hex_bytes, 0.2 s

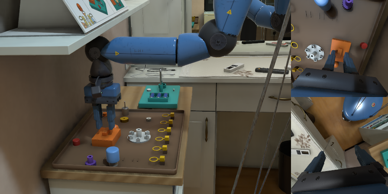R 352 324 1520, 0 100 0, -48 0 -88, 94. L -138 422 932, 0 100 0, -97 0 22, 28. Base. Camera 481, -2 34 94, 100 5 0

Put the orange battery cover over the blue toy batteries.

8008008008008008000008058038028087F381FB39800800800
